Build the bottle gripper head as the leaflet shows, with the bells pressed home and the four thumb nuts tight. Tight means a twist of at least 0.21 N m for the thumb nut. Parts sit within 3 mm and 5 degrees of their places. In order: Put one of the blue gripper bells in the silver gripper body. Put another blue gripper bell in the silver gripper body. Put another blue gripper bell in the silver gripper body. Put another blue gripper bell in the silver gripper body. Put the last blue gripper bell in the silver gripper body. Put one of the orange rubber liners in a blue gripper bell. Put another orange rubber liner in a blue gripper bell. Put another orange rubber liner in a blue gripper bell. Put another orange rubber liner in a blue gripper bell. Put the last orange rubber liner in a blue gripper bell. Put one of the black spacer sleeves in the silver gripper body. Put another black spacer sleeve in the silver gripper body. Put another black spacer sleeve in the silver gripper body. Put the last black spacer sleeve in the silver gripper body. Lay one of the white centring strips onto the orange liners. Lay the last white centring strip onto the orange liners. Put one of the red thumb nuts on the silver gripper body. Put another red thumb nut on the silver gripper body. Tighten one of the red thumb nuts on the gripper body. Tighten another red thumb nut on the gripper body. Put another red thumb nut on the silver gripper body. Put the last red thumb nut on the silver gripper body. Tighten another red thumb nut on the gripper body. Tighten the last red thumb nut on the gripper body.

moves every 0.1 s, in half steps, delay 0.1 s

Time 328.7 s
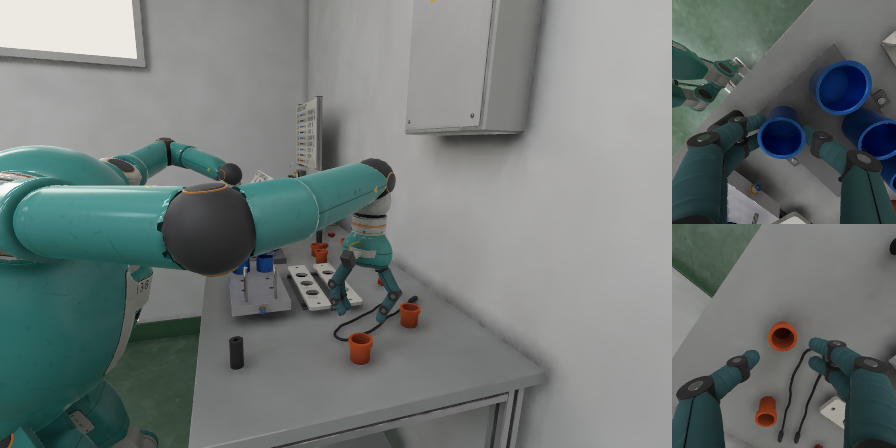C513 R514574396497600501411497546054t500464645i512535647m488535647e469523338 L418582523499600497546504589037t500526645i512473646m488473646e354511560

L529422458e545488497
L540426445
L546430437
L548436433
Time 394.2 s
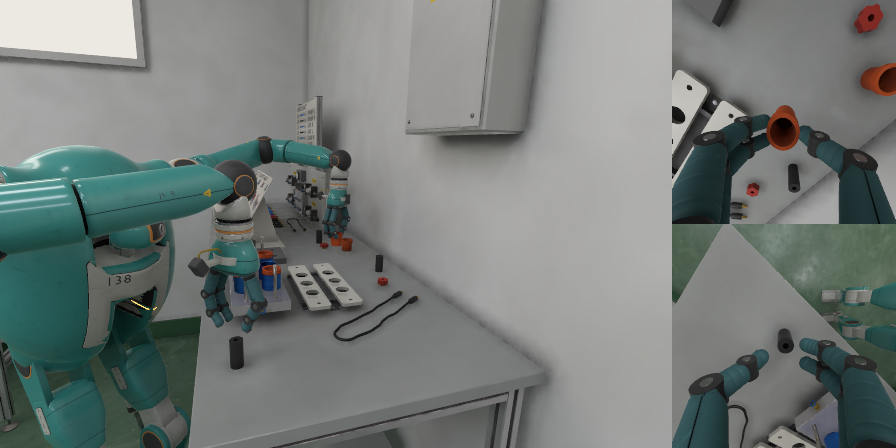C513 R458576388496600502411496546033t500475645i512525647m488525647e402525342 L501571530499600497560503580028t500523645i512478646m488478646e438507568

L440476414500524502500
L442478414498524502500t500499500i500502500m500501500
L442480412498524502500t500495499i500505499m500503500e520498484
L442478414498524502500t500492498i500507498m500505499
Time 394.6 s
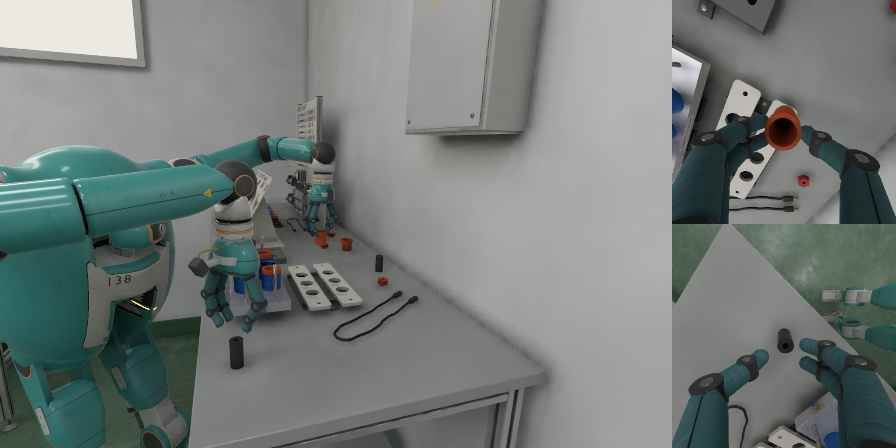C513 R458576388496600502411496546033t500475645i512525647m488525647e402525342 L488565511498600498574503567032t500525645i512476646m488477646e439507567

L440478414500524500500
L440480414500524500500t500493498i500506499
L442478414498522502500t500494499i500505499m500504499
L442480414498522502500t500496499i500504499m500503499
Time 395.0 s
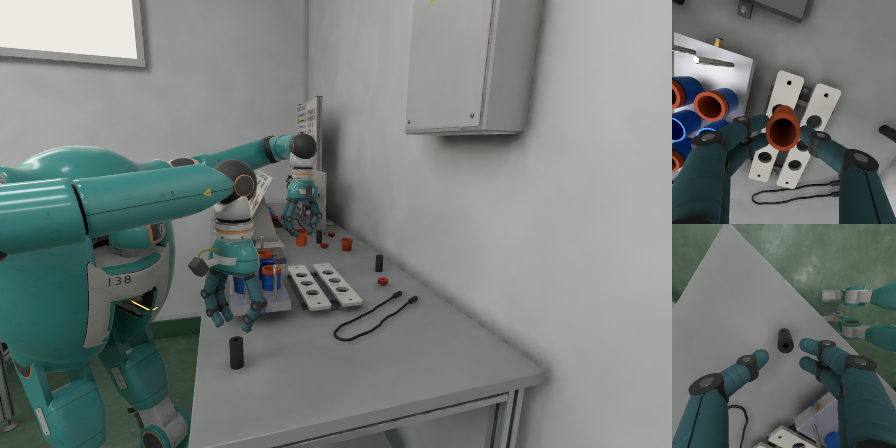C513 R458576388497600502411496546033t500475645i512525647m488525647e402525342 L475561492498600499585502553030t500524645i512476646m488477646e446507561

L440488414500524502500t500497500m500502500
L441496416500524502500t500498500i500502500m500501500e550502432
L452514431500520500500t500499500m500500501
L466526451498514500500i500501500
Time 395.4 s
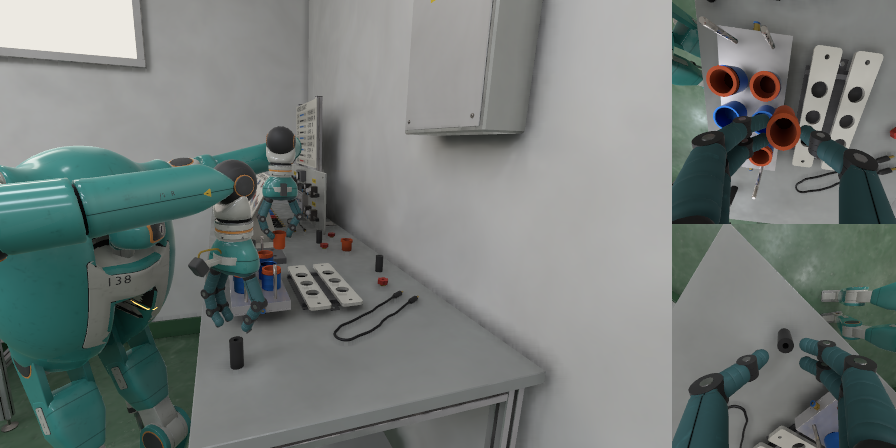C513 R458576388496600502411496546033t500475645i512525647m488525647e402525342 L463558474497600499593503537031t500525646i512476646m488477646e458509548

L482520476
L495506493t500499499m500500499
hold
L500500500i500501499
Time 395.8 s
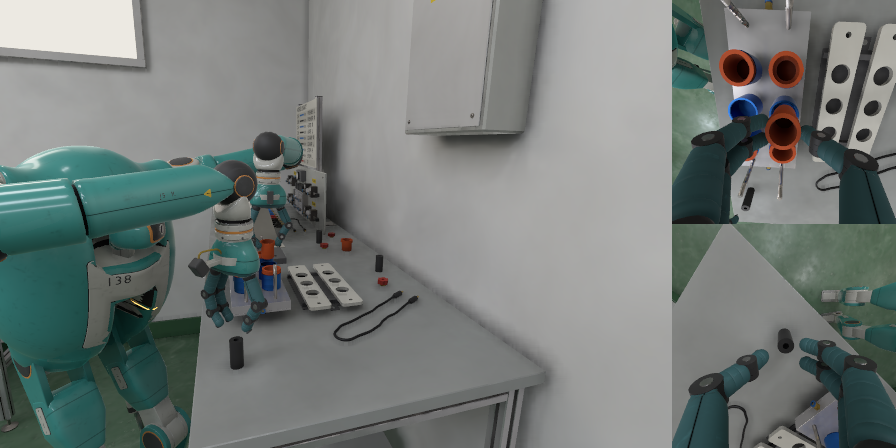C513 R459576388496600502411496546033t500475645i512525647m488525647e402525342 L458562467497600499595503531033t500526646i512475647m488476647e462510542

L500502500t500497499i500503499m500501499
L500512498t500493499i500505499m500504500
L500522496t500490497i500508498m500507498
L500530496t500488497i500510498m500509498
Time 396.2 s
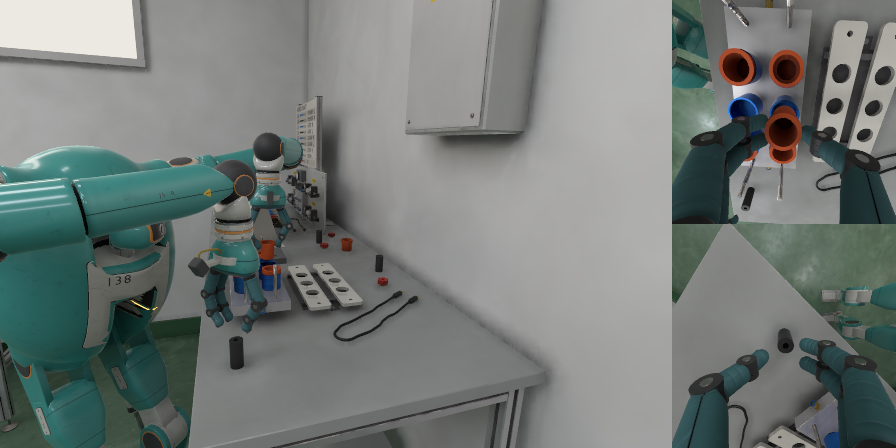C513 R458576388497600502411496546033t500475645i512525647m488525647e402525342 L458563467497600499595503531033t500526645i512475647m488476646e462511542

L500534498t500490497i500509498m500507498
L500536502t500493498i500507498m500505499
L500534502t500496499i500504499m500503499
L500522502t500498500i500503500m500501500
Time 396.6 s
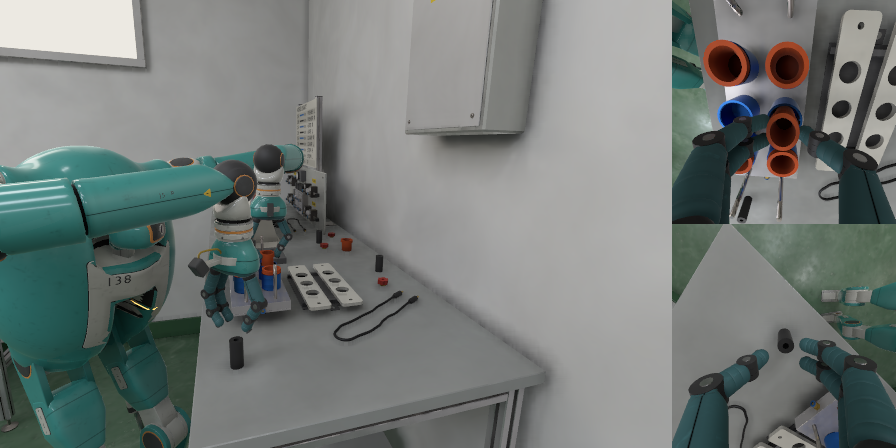C513 R458576388497600502411496546033t500475645i512525647m488525647e402525342 L458570466497600499595503531029t500523645i512477646m488478646e463514541

Lt500499500i500502500
Li500502499m500500501
Lt500499499i500502499
Lt500499500i500501500
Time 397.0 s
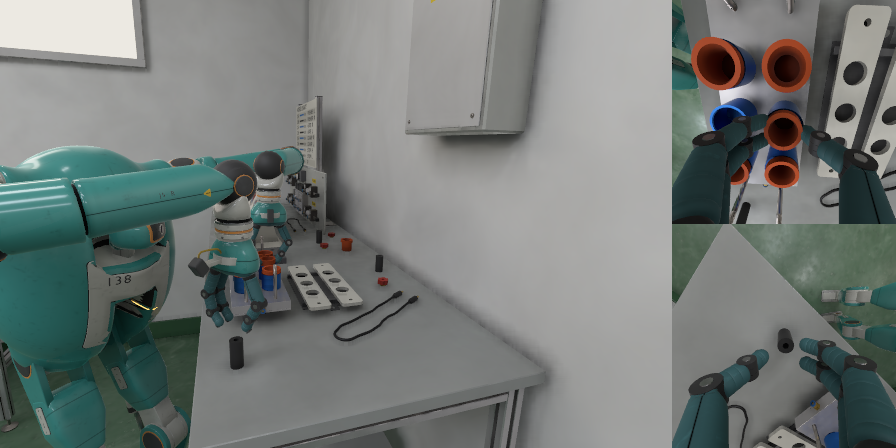C513 R458576388497600502411496546033t500475645i512525647m488525647e402525342 L458573466497600499595503531032t500525646i512476647m488477647e463515542

L500500500500502500500t500499500i500501500m500501499
Lt500499500i500500501m500500499
Lt500501500i500499500m500499499
Lt500502500i500498500m500498500
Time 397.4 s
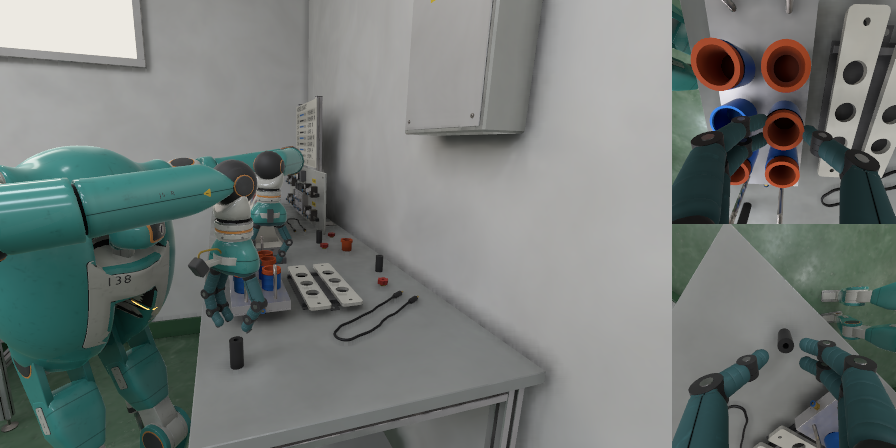C513 R458576388497600502411496546033t500475645i512525647m488525647e402525342 L458573466497600499595503530036t500527646i512474647m488475647e463515542

Lt500503499i500497499m500497499
L500494500t500506499i500494499m500493500
L504472504500498500500
L509452515500496500500
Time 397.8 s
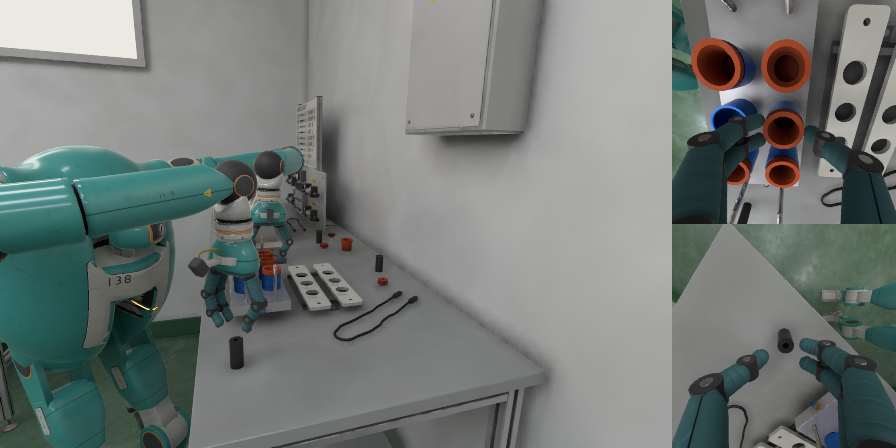C513 R458576388497600502411496546033t500475645i512525647m488525647e402525342 L458572466497600499595503530043t500531645i512470647m488472646e463515542

L520456542500490500500t500503500i500497500m500496500
L534472569502484500500
L544490588502482500500
L549502597500480500500
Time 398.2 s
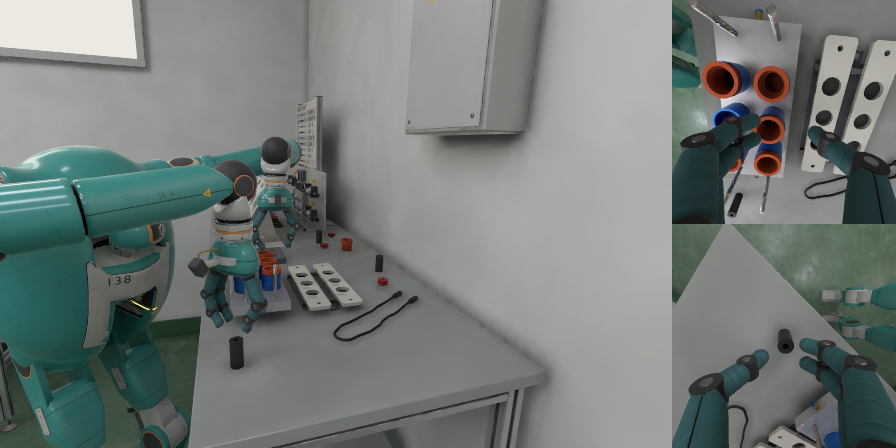C513 R458576388497600502411496546033t500475645i512525647m488525647e402525342 L462564475497600499593503537053t500536645i512466647m488466646e457511550

L551508599500478500500
L549510597502478500500
L549514599502480500500
L549516599500480500500
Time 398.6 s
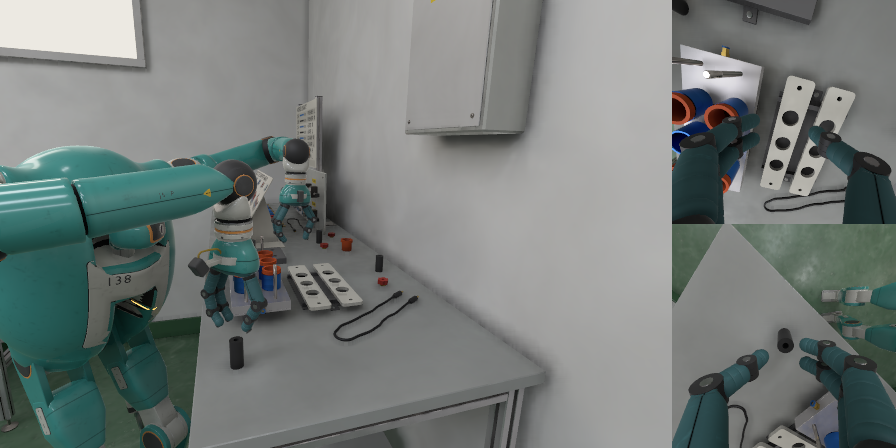C513 R458576388497600502411496546033t500475645i512525647m488525647e402525342 L474565499497600498585504553054t500536645i512466647m488465646e439506567

L549516599500478500500
L549514597502478498500
L549514599502480498500
L549514599502480500500
